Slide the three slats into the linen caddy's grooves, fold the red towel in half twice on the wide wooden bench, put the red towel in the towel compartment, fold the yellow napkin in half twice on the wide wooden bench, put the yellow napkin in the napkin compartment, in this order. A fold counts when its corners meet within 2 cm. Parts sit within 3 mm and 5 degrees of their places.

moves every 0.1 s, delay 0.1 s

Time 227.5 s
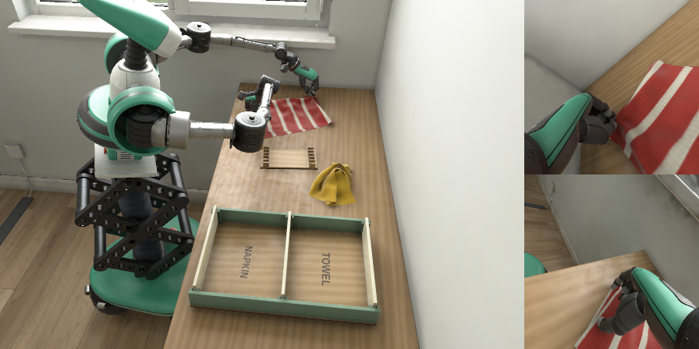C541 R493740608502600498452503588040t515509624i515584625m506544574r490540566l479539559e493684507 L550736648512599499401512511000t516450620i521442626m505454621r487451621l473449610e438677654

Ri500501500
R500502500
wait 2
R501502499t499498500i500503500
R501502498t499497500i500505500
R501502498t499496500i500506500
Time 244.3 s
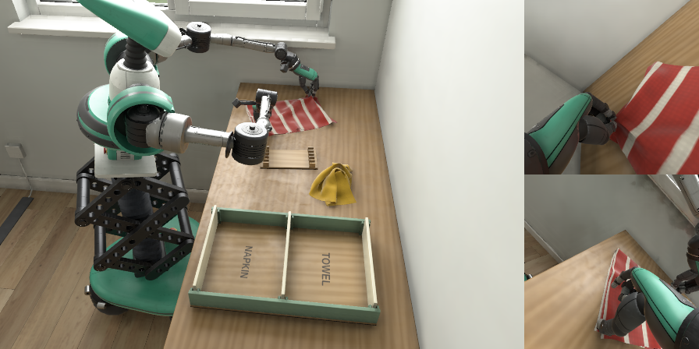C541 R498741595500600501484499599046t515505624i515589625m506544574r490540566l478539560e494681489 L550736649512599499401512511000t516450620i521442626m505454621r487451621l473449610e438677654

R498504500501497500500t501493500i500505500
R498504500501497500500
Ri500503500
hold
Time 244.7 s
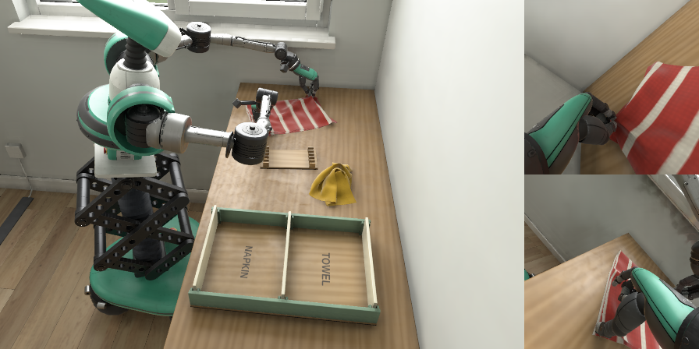C541 R497741596501600502480499598053t515501624i515593625m506544574r490540566l478539560e494681490 L550736649512599499401512511000t516450620i521442626m505454621r487451621l473449610e438677654

Rt501500500i500498500
Rt500506501i500492501m500500499r500500499
R500503499t500509501i500490501m500500498r500500498l501500498
R500500499t500507501i500494501l501500499
R500497500t500502500i500501500m500500501r500500499
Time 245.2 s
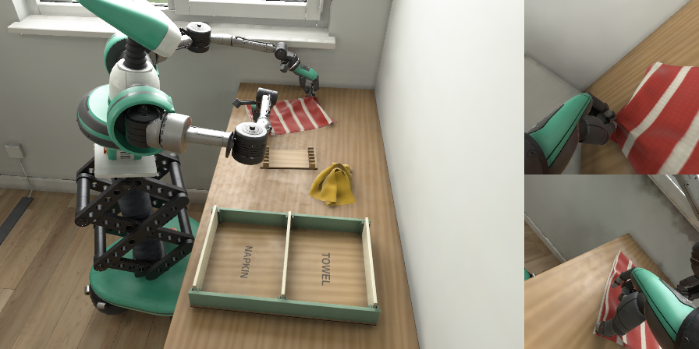C541 R497740596501600501480499598044t515506625i515586626m506544572r490540565l479539558e494681490 L550736648512599499401512511000t516450620i521442626m505454621r487451621l473449610e438677654

R500493500t500497499i500506499r500500501l500500501
R499490500t500495499
R499489499i500504500
R500488499
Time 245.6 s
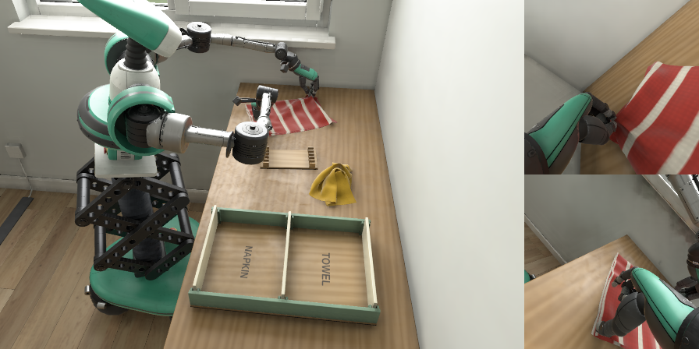C541 R497737596500600502480498598051t515502624i515592625m506544574r490540566l479539559e494680489 L550736649512599499401512511000t516450620i521442626m505454621r487451621l473449610e438677654

R503486499500504500500
R505484498500508500500e501487495
R507488497501512500500
R509492496501514500500
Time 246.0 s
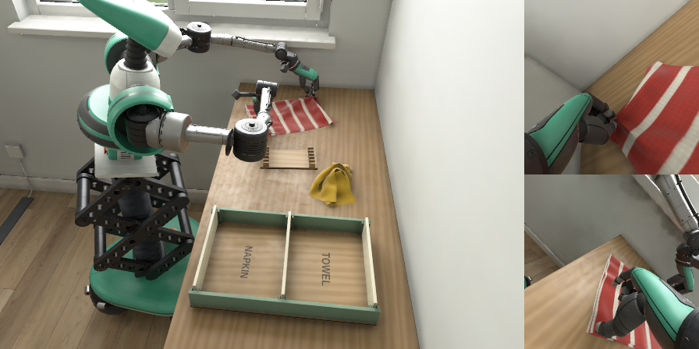C541 R499731595501600502491498600051t515501624i515593626m506544574r490540566l479539559e494676487 L550736649512599499401512511000t516450620i521442626m505454621r487451621l473449610e438677654

R509494496501515500500
R509495496501516500500
R509495497501515500500
R509494497500515500500
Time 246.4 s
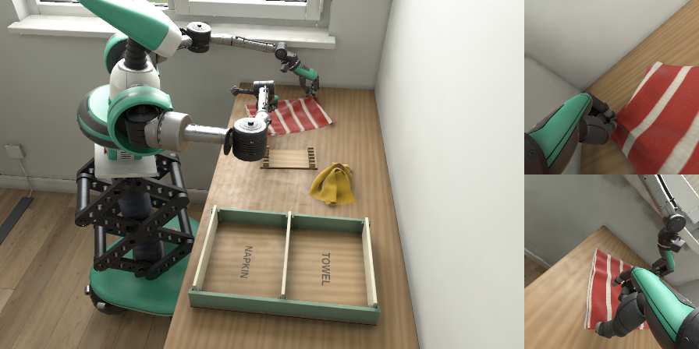C541 R503729594501600504514496599051t515501624i515593626m506544574r490540566l479539559e494673484 L550736649512599499401512511000t516450620i521442626m505454621r487451621l473449610e438677654

R509495496500515500500e500491497
R509495496501515500500
R509495497501515499500
R509495497501515499500
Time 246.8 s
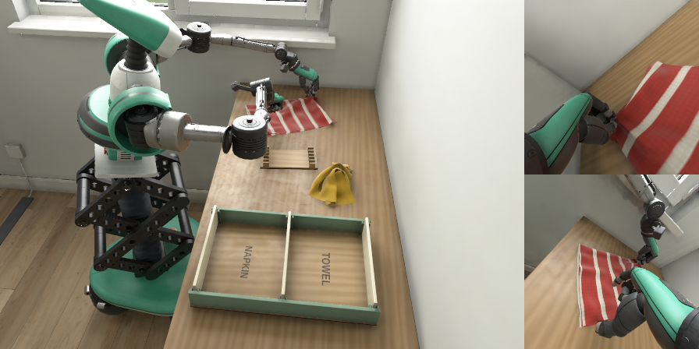C541 R507727592502600504536495593051t515501624i515593626m506544574r490540566l479539559e494670483 L550736649512599499401512511000t516450620i521442626m505454621r487451621l473449610e438677654

R506496498500511500500
R504497499500507500500
R502499499
hold
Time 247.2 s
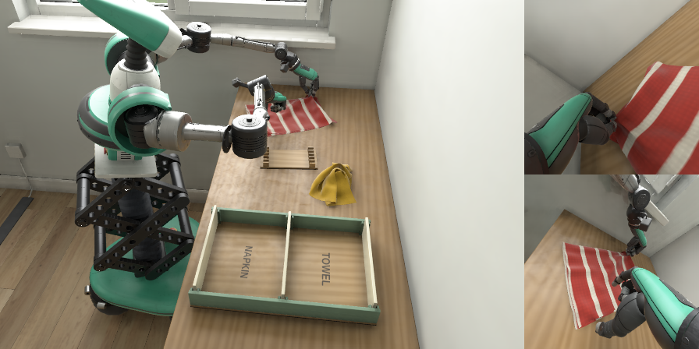C541 R509726591503600505547495588051t515501624i515593626m506544574r490540566l479539559e494670483 L550736649512599499401512511000t516450620i521442626m505454621r487451621l473449610e438677654

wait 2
Rm500500501
Rt500497501i502504500m500501512r500500504l500499501
Rt500492501i504509500m498514535r499501525l501497515
Rt500489499i505512499m498537547r497526550l499509538
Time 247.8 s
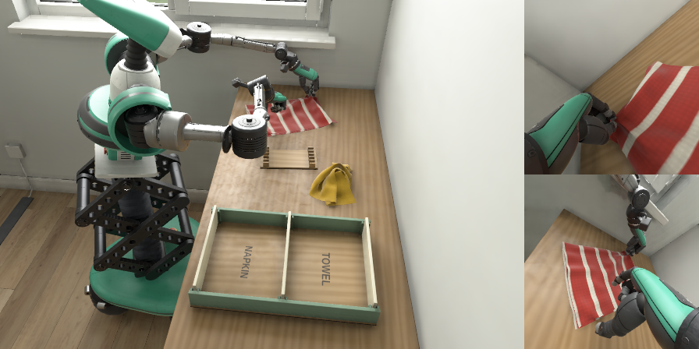C541 R509726591503600504547495588063t515496625i518600626m505548598r490538581l480536568e494670483 L550736649512599499401512511000t516450620i521442626m505454621r487451621l473449610e438677654

Rt500490498i504509498m498557537r497553551l494540547
Rm500543517r498564530l491561530
Rm500526502r500538508l494553507
Rm500513499r501518498
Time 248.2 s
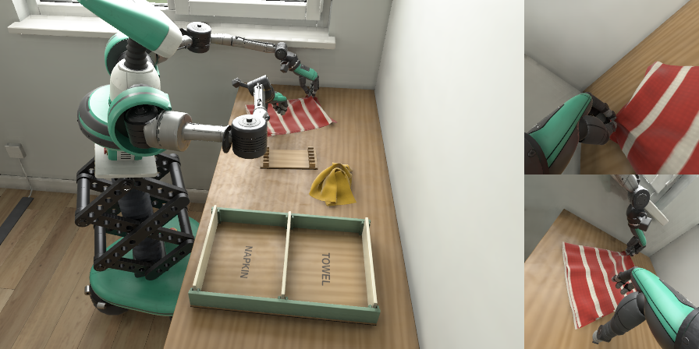C541 R509726591503600504547495588096t515488623i520603625m504598626r487599623l472592608e494670483 L550736649512599499401512511000t516450620i521442626m505454621r487451621l473449610e438677654

Rr500508498l501510496
R500499500t500501500i501502499m500503500r500505499l500505498
R503498501500502500500l500503498
R509497502501503500500t500505501i500499500m500496500r500496500l500499501
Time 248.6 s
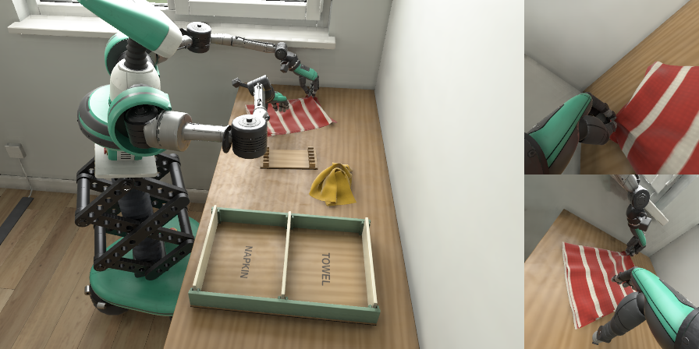C541 R510725592503600505548495587096t515489623i521600626m504605625r487606622l472601604e494670483 L550736649512599499401512511000t516450620i521442626m505454621r487451621l473449610e438677654

R516496503502505499500t500508502i500502499m500499500r500495500
R523494505502508498500t500515503i500498501m500497501r500494500l500498501
R528492506502510498500t500507501i500501499m500495501r500497500l500497501e501496510
R531492506502511498500t500507500i500495499m500491500r500493500l500496502
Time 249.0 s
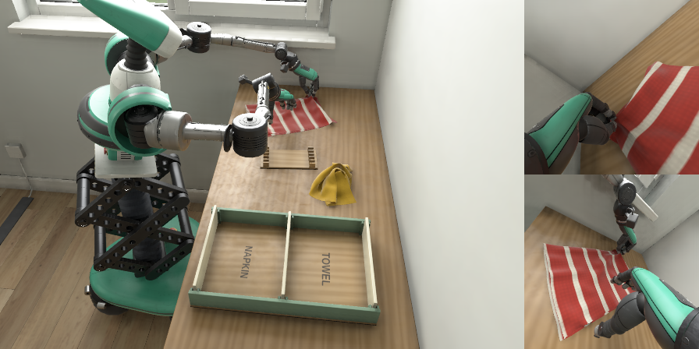C541 R521723594506600507558491581083t515501625i521598626m504600626r488599622l472598605e494670486 L550736649512599499401512511000t516450620i521442626m505454621r487451621l473449610e438677654

R532491507503511498500t500505499i500492499m500489500r500489500l500494503
R533493507503511497500t500503499i500491499m500489499r500488500l500492503
R535493508503510497500t500502500i500491500m500489500r500490500l500492503
R535494510503509497500t500504500i500495500m500489500r500495500l500492501e501498518
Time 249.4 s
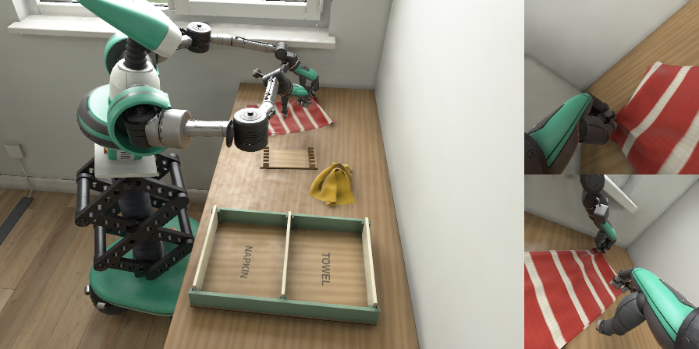C541 R534720597510599510569486571068t515505624i521588625m504588625r488587622l472590609e495670492 L550736649512599499401512511000t516450620i521442626m505454621r487451621l473449610e438677654

R535496510502508497500i500495500m500495500r500495500l500493501
R534497510502507497500t500507500i500496500m500495500r500495500
R534498509502507497500t500508500i500496500m500496500r500495500l500495500
R533498509502507497500t500506500i500495500m500495500r500495500
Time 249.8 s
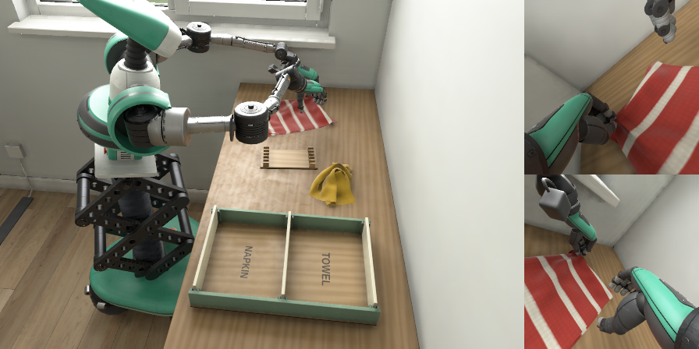C541 R550719602514598511576482563055t515511625i521582626m504580625r488581622l472583610e495670501 L550736649512599499401512511000t516450620i521442626m505454621r487451621l473449610e438677654

R529498509502506497500i500495500m500496500r500496500l500496500
R524498508502504498500t500504500i500495500m500497500r500496500l500497500
R517499505502503498500m500498500
R511499502t500508499i500496499m500498499e498498508
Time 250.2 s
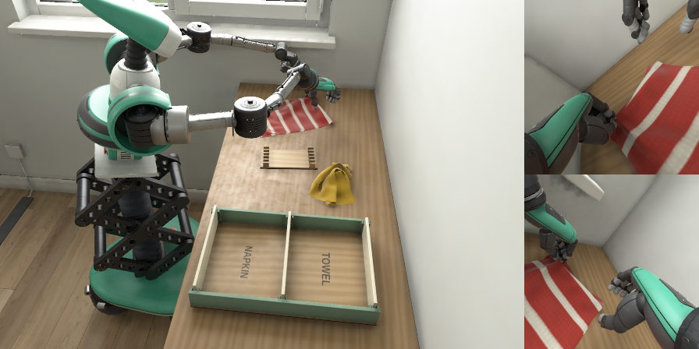C541 R561718605517598513579479557044t515517625i521576626m504576625r488576622l472578609e494672509 L550736649512599499401512511000t516450620i521442626m505454621r487451621l473449610e438677654

Rt501515497i500492498m500495499
R501499500500501499500t499500500i501500500m500499500
Rt500496501i500502501m500501501
Ri500504501
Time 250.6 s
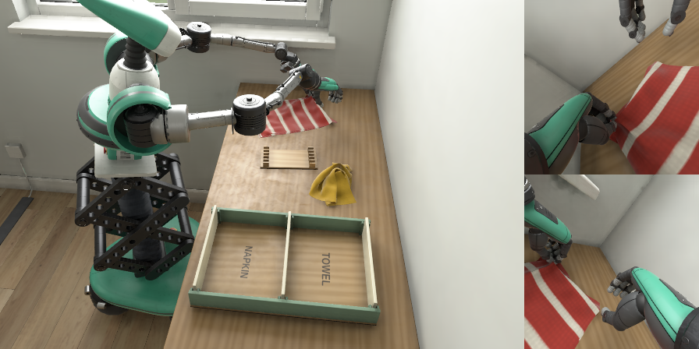C541 R562718605518598513580478556037t515522624i521574625m504574625r488576622l472578609e493671510 L550736649512599499401512511000t516450620i521442626m505454621r487451621l473449610e438677654

L500498500
R499503500e501516499 Le499502503
R499508500e503533498 L500498500e498505506
R500515500500500501500e503542499 L500499500e498507508
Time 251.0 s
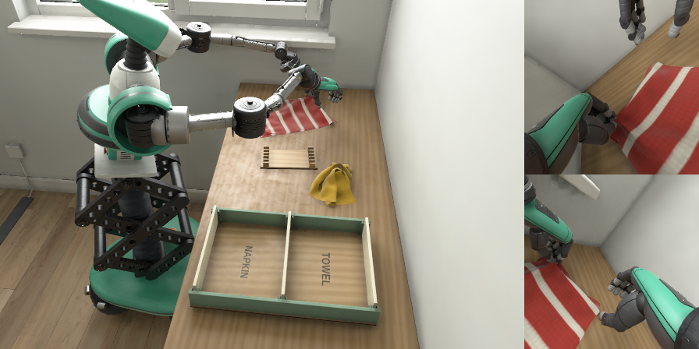C541 R561720606518598513580478556041t515519625i521575625m504575626r488576622l472578609e494678510 L550736649512599499401512511000t516450620i521442626m505454621r487451621l473449610e438678655

R502517500e503544500 Le498508510
R501518500e503545501 Le498510510
R499518500e503545502 L499499500e498512510
R500514500e502541503 Le499511509
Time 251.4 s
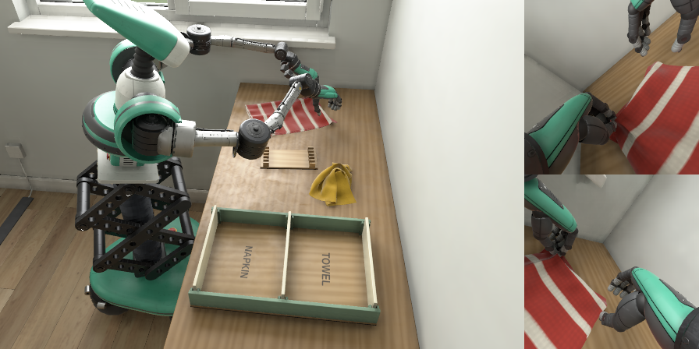C541 R562728606517598513580478556041t515519625i521575625m504575626r488576622l472578609e495697510 L550736649512599499401512511000t516450620i521442626m505454621r487451621l473449610e437682659

R500512500e501537505 L500499500e499510507
R499508500e499531506 L500500500e500509505
Re496524507 L500501499
R499499499500500499500e495515507 L499499499
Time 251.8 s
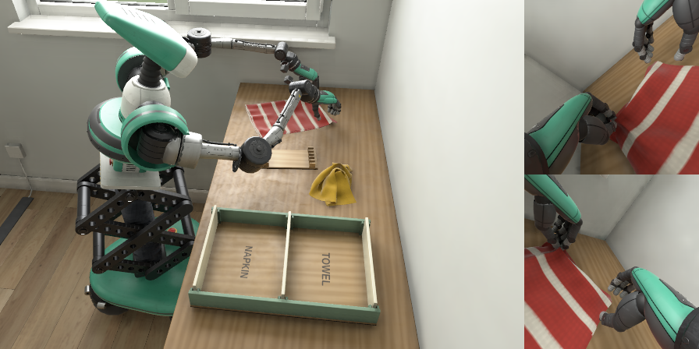C541 R562732606518598513580478556041t515519625i521575625m504575626r488576622l472578609e495711513 L551736649512599499401512511000t516450620i521442626m505454621r487451621l473449610e437686662

L499499500
R499499500
hold
hold
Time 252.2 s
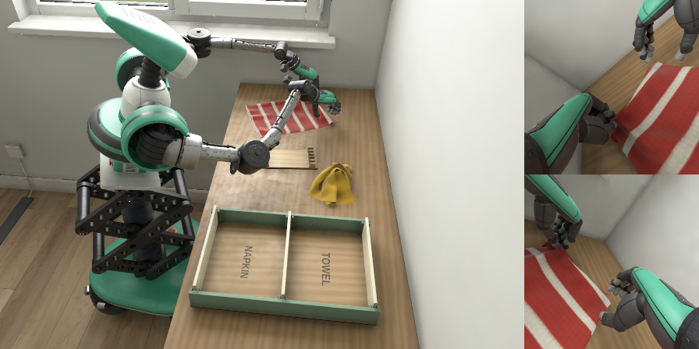C541 R561731605518597513580478556041t515519625i521575625m504575626r488576622l472578609e494713513 L550736649512599499401512511000t516450620i521442626m505454621r487451621l473449610e437686661

hold
hold
R500501500500500501500
R502502501499501502500t500501500i500499500m500499500r500499500l500499500
R504503502498502502500
